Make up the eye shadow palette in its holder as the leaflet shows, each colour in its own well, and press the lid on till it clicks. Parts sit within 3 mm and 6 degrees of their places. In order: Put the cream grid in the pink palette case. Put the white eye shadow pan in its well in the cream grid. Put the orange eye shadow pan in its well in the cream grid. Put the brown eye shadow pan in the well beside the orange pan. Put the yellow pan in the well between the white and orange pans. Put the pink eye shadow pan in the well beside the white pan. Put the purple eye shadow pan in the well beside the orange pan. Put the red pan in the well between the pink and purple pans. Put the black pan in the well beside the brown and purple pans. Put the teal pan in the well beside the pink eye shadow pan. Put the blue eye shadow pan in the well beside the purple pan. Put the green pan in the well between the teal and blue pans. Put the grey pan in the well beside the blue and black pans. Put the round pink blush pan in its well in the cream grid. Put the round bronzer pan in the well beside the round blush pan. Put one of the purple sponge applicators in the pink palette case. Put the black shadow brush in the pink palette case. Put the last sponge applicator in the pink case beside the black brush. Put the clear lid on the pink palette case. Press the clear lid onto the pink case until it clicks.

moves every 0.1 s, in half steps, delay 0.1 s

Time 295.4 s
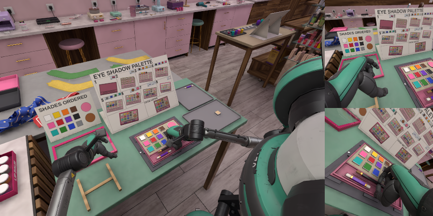C541 R518661371500600500446500584000t518535606i519555608m507545565r490542557l478541552e616628349 L455637349546582535560501420045t515494624i515413626m506456574r490460566l478461559e472584233

Rt500498500i500502500
Rt500498500i500502500
Rt500497500i500503500
Ri500504500m500500501r500499501l500500501
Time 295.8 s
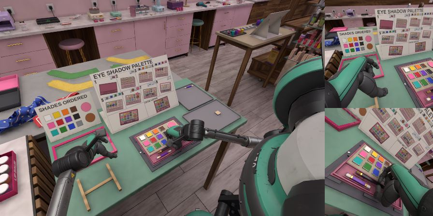C541 R518661371500600500446500584002t517533606i519557608m507545565r490542557l478541552e616628349 L455637349546582535560501420045t515494624i515413626m506456574r490460566l478461559e472584233

Rt500499500i499504500m500499505r500500503l500500503
Rt500501500m500500506r500500504l500499503
Rm500500506r500499503l500500503
Rm500500502r500500502l500500502
